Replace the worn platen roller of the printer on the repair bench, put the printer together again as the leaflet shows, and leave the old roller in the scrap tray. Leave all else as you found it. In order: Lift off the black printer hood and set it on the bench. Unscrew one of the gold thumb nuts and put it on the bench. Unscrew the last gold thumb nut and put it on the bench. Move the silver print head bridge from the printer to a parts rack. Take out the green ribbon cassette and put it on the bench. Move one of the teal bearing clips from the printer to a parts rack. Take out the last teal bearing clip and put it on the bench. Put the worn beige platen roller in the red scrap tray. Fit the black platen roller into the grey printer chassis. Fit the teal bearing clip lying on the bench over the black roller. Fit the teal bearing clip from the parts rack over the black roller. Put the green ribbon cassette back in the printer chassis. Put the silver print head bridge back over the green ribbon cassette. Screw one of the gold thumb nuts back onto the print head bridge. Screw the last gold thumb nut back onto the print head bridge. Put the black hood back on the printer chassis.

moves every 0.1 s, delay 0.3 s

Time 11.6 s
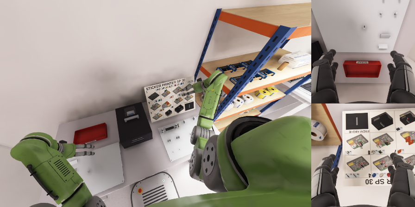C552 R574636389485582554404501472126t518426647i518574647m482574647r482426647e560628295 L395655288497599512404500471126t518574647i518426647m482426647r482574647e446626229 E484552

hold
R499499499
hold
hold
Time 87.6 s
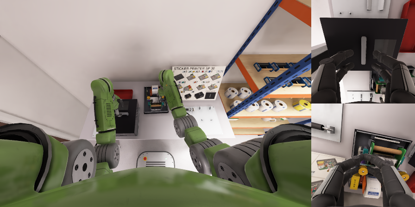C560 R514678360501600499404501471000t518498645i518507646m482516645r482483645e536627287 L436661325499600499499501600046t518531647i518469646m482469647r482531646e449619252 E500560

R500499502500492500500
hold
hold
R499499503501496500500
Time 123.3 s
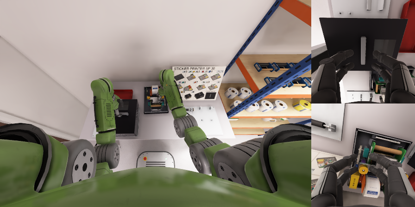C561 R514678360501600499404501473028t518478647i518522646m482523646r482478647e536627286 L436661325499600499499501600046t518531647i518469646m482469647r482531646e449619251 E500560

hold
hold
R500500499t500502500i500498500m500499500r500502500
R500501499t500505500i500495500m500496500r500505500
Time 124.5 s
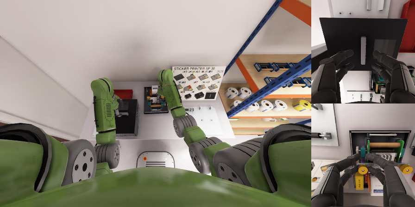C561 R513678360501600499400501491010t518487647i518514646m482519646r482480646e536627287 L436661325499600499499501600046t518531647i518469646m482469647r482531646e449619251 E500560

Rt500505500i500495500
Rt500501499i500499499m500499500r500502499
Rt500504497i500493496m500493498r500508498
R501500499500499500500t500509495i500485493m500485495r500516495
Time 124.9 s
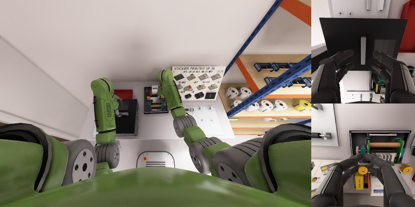C561 R513678360501600499400501491000t518493647i518508647m482519646r482479646e536628287 L436661325499600499499501600046t518531647i518469646m482469647r482531646e449619251 E500560

R502500499500492500500t500515492i500479488m500478491r500523491
R503499499500485500500t500514493i500480489
R504499500500481500500
R503499500500481500500
R503500500501481500500
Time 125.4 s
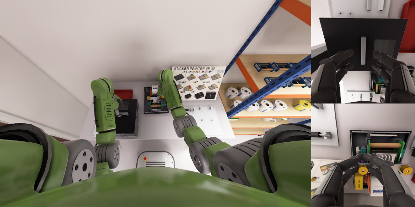C561 R514678360501600499401501487000t518495646i518506645m482517646r482482646e536627287 L436661325499600499499501600046t518531647i518469646m482469647r482531646e449619251 E500560

R503500500501480500500
R503499501500480500500
R503499501500481500500
R503499501500481500500
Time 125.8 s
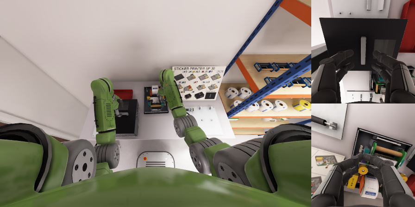C561 R515678360501600499408501461000t518495645i518506645m482517646r482482646e537627287 L436661325499600499499501600046t518531647i518469646m482469647r482531646e449619251 E500560

R502499501500480500500
R502499501500480500500
R502499501500481500500
R502499501500481500500
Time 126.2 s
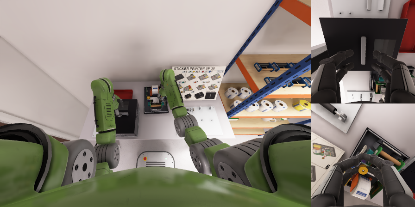C561 R516678361501600500422501437000t518495645i518506645m482517646r482482646e537626287 L436661325499600499499501600046t518531647i518469646m482469647r482531646e449619251 E500560

R502499501500481500500
R502499501500480500500
R501500502501480500500
R501500502501481500500
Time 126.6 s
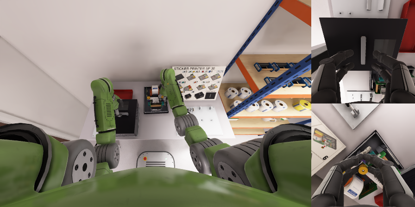C561 R517678362501600500443501418000t518495645i518506645m482517646r482482646e537625288 L436661325499600499499501600046t518531647i518469646m482469647r482531646e449619251 E500560

R501499501500481500500
R501500501500481500500
R500500502500480500500
R500499502500480500500
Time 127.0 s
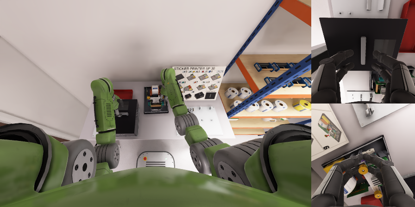C561 R517678363501600501468501405000t518495645i518506645m482517646r482482646e537624288 L436661325499600499499501600046t518531647i518469646m482469647r482531646e449619251 E500560

R500499501500481500500
R500499501500481500500
R499499502500481500500
R499499502500481500500
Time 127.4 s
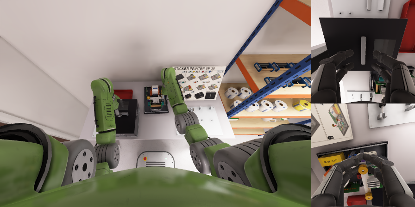C561 R517678364501600501495501400000t518495645i518506645m482517646r482482646e537623290 L436661325499600499499501600046t518531647i518469646m482469647r482531646e449619251 E500560

R499499502501480500500
R499499502501480500500
R499499501500482500500
R499500500500489500500
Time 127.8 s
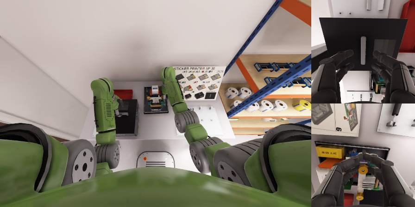C561 R517678365501600501522500402000t518495645i518506645m482517646r482482646e537622291 L436661325499600499499501600046t518531647i518469646m482469647r482531646e449619251 E500560

hold
R500499498500499500500
hold
hold
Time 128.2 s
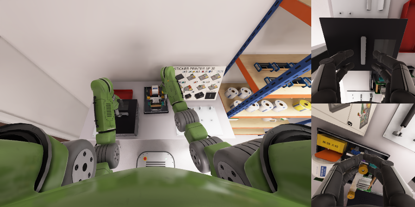C561 R517678366501600501545501410000t518495645i518506645m482517646r482482646e537621291 L436661325499600499499501600046t518531647i518469646m482469647r482531646e449619251 E500560

hold
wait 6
R499500500500493500500
R499500501500485500500
R498499502500481500500
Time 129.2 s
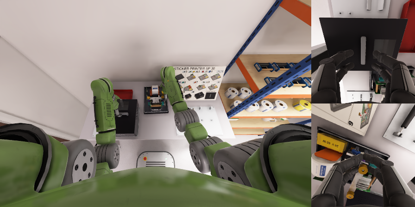C561 R517678366501600501546501411000t518495645i518506645m482517646r482482646e536621291 L436661325499600499499501600046t518531647i518469646m482469647r482531646e449619251 E500560

R498499502500480500500
R498499501500480501500
R498500501500481501500
R498500501500481500500
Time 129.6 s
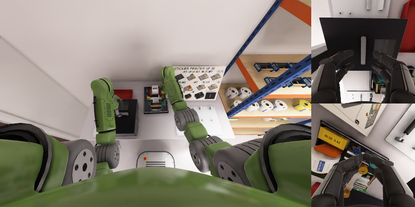C561 R517678367501600501560500420000t518495645i518506645m482517646r482482646e536620293 L436661325499600499499501600046t518531647i518469646m482469647r482531646e449619251 E500560

R498500501501481500500
R498500500501481500500
R497500500500481500500
R497500500500480500500
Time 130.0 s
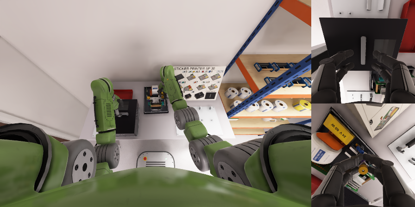C561 R516678368500600501580501440000t518495645i518506645m482517646r482482646e536618294 L436661325499600499499501600046t518531647i518469646m482469647r482531646e449619251 E500560

R497500500500480500500
R497500499500481500500
R497500499500481500500
R497500499500481500500
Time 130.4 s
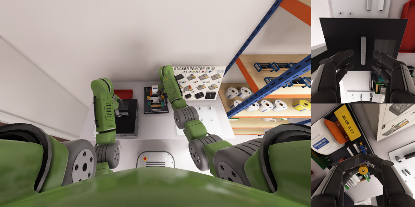C561 R515678368500600501593501464000t518495645i518506645m482517646r482483646e535617294 L436661325499600499499501600046t518531647i518469646m482469647r482531646e449619251 E500560

R497500498500481500500
R497499498501481500500
R497499498501480500500
R497499498500480500500
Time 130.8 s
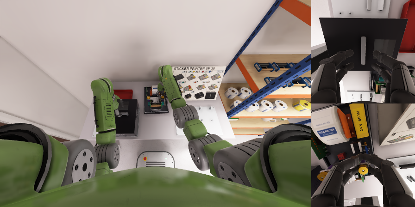C561 R514678369499600501600501491000t518495645i518506645m482517646r482483646e535616295 L436661325499600499499501600046t518531647i518469646m482469647r482531646e449619251 E500560

R498499498500481500500
R498499498500481500500
R498499497500481500500
R498499497500481501500
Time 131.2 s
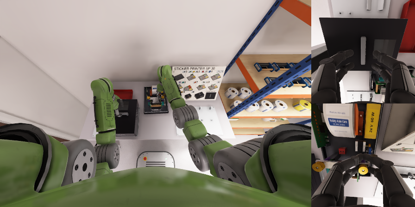C561 R512678368499600501598500519000t518495645i518506645m482517646r482483646e534615294 L436661325499600499499501600046t518531647i518469646m482469647r482531646e449619251 E500560

R498499497500481501500
R498499497500481500500
R498499496500481500500
R498500496500480500500
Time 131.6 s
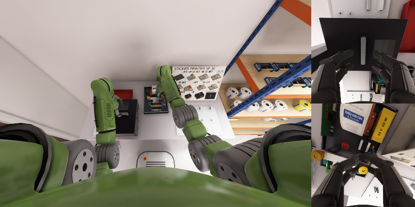C561 R511678368499600500589501545000t518495645i518506645m482517646r482483646e534615294 L436661325499600499499501600046t518531647i518469646m482469647r482531646e449619251 E500560

R499500497500482500500
R500499497500488500500
R500498498
R501497499
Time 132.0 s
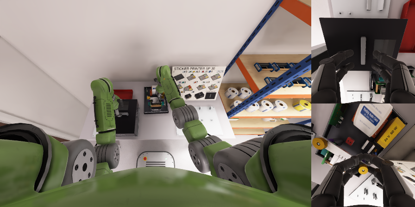C561 R510678367499600500573501568000t518495645i518506645m482517646r482483646e533614293 L436661325499600499499501600046t518531647i518469646m482469647r482531646e449619251 E500560

R501497498
R501497498
hold
hold
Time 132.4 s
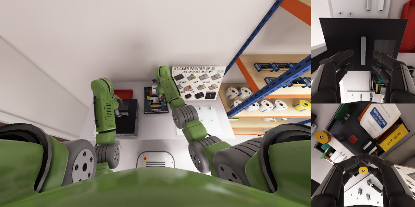C561 R510678367499600500565501576000t518495645i518506645m482517646r482483646e533614293 L436661325499600499499501600046t518531647i518469646m482469647r482531646e449619251 E500560

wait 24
Rt500513493
R500499498t500505496i500490494m500486494r500514494
R500500498t500491500i500506500m500497499r500502499
R501500499500502500500t500483501i500516501m500504501r500495501
R502500500500508500500i500517502m500505501r500494501
R503500501500516500500r500495501
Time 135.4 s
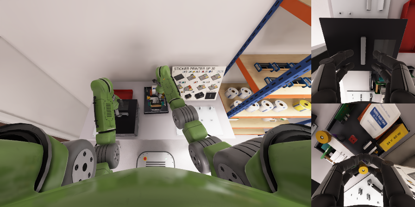C561 R510678367499600500565501576000t518494645i518506645m482518646r482483646e533614293 L436661325499600499499501600046t518531647i518469646m482469647r482531646e449619251 E500560

R503500501500520500500t500496501r500496501
R503500501501520500500m500501500r500497501
R503500501501520500500
R503500501500520500500t500501500
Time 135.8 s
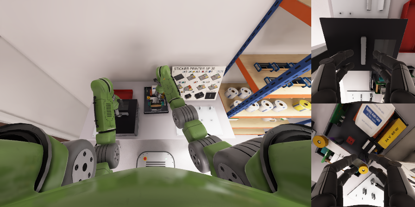C561 R511678368499600500576501565027t518478646i518522646m482523647r482478646e533614294 L436661325499600499499501600046t518531647i518469646m482469647r482531646e449619251 E500560

R503500500500520500500t500501500m500499500
R503500500500520500500
R503500500500520500500
R503500500501520500500
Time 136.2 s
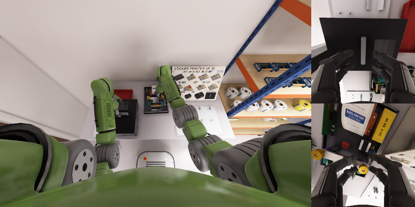C561 R511678368499600500591501541029t518477647i518523646m482523647r482477647e534615295 L436661325499600499499501600046t518531647i518469646m482469647r482531646e449619251 E500560

R504500499501520500500
R504500499500520500500
R504500499500520500500
R504500499500520500500
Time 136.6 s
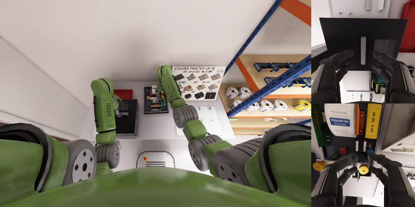C561 R512678369499600501599501513029t518478647i518523646m482522647r482477647e534615295 L436661325499600499499501600046t518531647i518469646m482469647r482531646e449619251 E500560

R504500499500520500500
R504500499500520500500
R504500498501520500500r500499501
R504500498500520499500
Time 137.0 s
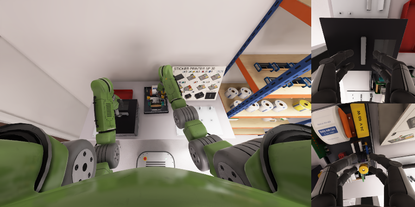C561 R514678368499600501599501485029t518478647i518523646m482522647r482477647e535617294 L436661325499600499499501600046t518531647i518469646m482469647r482531646e449619251 E500560

R504500497500520499500r500500501
R504501497500520500500
R503501497500520500500
R503501497500520500500r500500499
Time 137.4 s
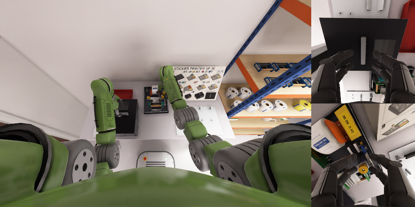C561 R515678368500600501590501457029t518478647i518523646m482522647r482477647e536618294 L436661325499600499499501600046t518531647i518469646m482469647r482531646e449619251 E500560

R503501497500520500500r500499500
R503501496500520500500r500499500
R502500497500520499500
R502498497500520499500
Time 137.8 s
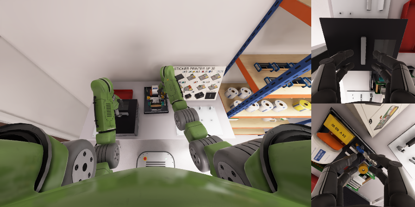C561 R516678367499600502574502433029t518478647i518523646m482522647r482478646e536619293 L436661325499600499499501600046t518531647i518469646m482469647r482531646e449619251 E500560

R501498496500520500500
R502499496500520500500
R502500496500520500500
R502500496500520500500
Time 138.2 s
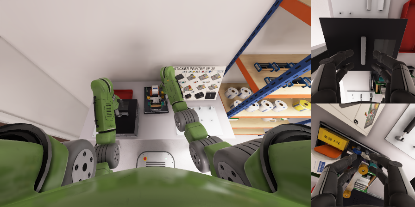C561 R517678366501600501552501415029t518478647i518523646m482522647r482477647e536620292 L436661325499600499499501600046t518531647i518469646m482469647r482531646e449619251 E500560

R502499496500520500500
R501499496500520500500
R501499496500520500500
R500499496500520500500
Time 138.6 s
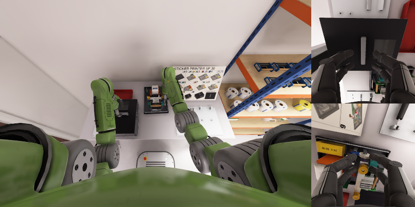C561 R517678365501600501525501403029t518478647i518523646m482522647r482477647e537622291 L436661325499600499499501600046t518531647i518469646m482469647r482531646e449619251 E500560

R500499496500520500500
R500499496500519500500
R500500495500520500500
R500500495500520500500
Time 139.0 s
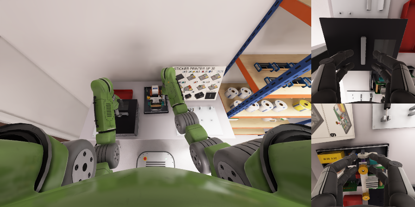C561 R517678364501600501497501400029t518478647i518523646m482522647r482477647e537623290 L436661325499600499499501600046t518531647i518469646m482469647r482531646e449619251 E500560

R499500496500520501500
R499499496500520501500
R499499496500520500500
R499500496500520500500
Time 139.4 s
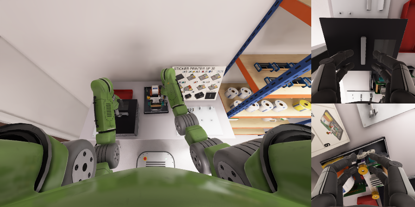C561 R517678363501600501469501405029t518478647i518523646m482522647r482477647e537625288 L436661325499600499499501600046t518531647i518469646m482469647r482531646e449619251 E500560

R499499497500519500500
R499499497500519500500
R498499497500520500500
R498500496500520500500
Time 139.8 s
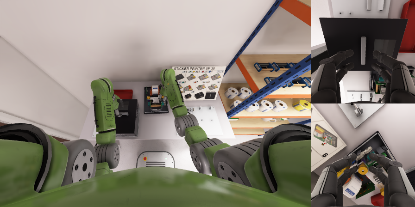C561 R517678362501600501443501418029t518478647i518523646m482522647r482477647e537626287 L436661325499600499499501600046t518531647i518469646m482469647r482531646e449619251 E500560

R498500497500520500500
R498500498500520500500
R497499499500520500500m500499499
R497498500500520500500m500498499
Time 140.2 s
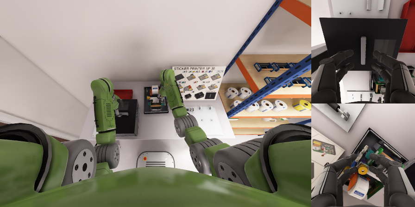C561 R516678361501600500422501437029t518478647i518523646m482523647r482477647e537627287 L436661325499600499499501600046t518531647i518469646m482469647r482531646e449619251 E500560

R497498502501521500500m500497499
R496498503501521500500
R496498505501521500500m500496499
R496498505501519500500
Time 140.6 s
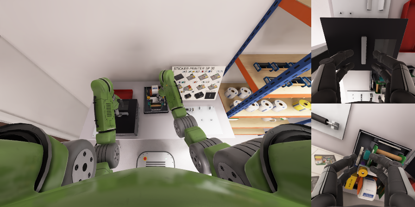C560 R515679360501600499408501461029t518478647i518523646m482525647r482477647e536628288 L436661326499600499499501600046t518531647i518469646m482469647r482531646e449620252 E500560

R498498506502513500500
Rm500497500
hold
hold
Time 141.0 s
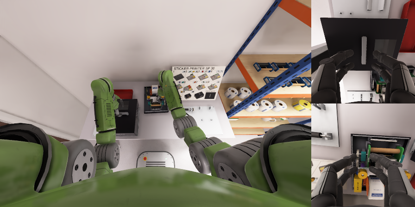C560 R514679359501600498401501487029t518478647i518523646m482522646r482477647e536628288 L436661326499600500499500600046t518531647i518469646m482469647r482531646e449620253 E500560

Rm500499500
hold
R502498504m500499500
R502498502
R502497501m500499500
R501496500
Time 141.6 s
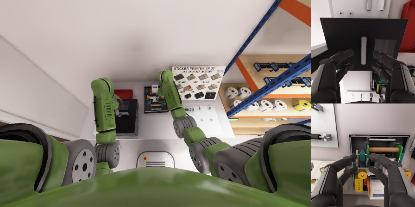C560 R513679359501600498401501489029t518478647i518523646m482522646r482477647e536628287 L436661326499600499499500600046t518531647i518469646m482469647r482531646e449620253 E500560

R501493500
R501491500
hold
Rm500501500
